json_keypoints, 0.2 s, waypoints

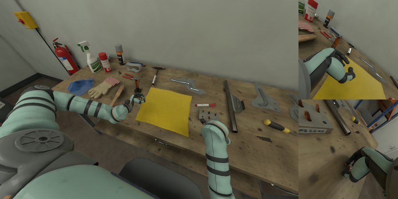R 377 -224 152, 0 0 -100, 33 -94 0, 0, tips 14 30 89, 16 47 91, 5 36 59. L 466 217 254, 62 -76 -20, -75 -65 11, 6, tips 14 -26 91, 15 -52 92, 6 -37 62. Base. Head 22 46. Camera 92 31 707, 61 26 -75, 37 -93 -2
{"right": {"points": [376.3, -224.2, 272.2, 373.4, -214.3, 152.2, 380.0, -233.2, 152.1], "thumb": [14.4, 30.1, 89.4], "index": [15.6, 47.0, 90.9], "middle": [5.2, 36.4, 58.8]}, "left": {"points": [391.2, 308.3, 278.0, 456.2, 209.1, 255.4, 475.6, 225.8, 252.6], "thumb": [14.4, -26.3, 91.0], "index": [15.0, -52.3, 91.8], "middle": [5.5, -37.0, 62.3]}, "base": [0.0, 0.0, 0.000], "head": [0.381, 0.802]}

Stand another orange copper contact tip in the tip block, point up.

{"right": {"points": [376.8, -224.6, 280.9, 373.9, -214.7, 161.0, 380.5, -233.6, 160.9], "thumb": [15.5, 32.5, 88.7], "index": [16.5, 44.3, 89.7], "middle": [5.2, 36.4, 55.8]}, "left": {"points": [391.0, 308.4, 278.1, 456.1, 209.4, 255.5, 475.2, 225.8, 252.8], "thumb": [14.5, -26.4, 91.0], "middle": [5.5, -37.1, 61.6]}, "base": [0.0, 0.2, 0.000]}
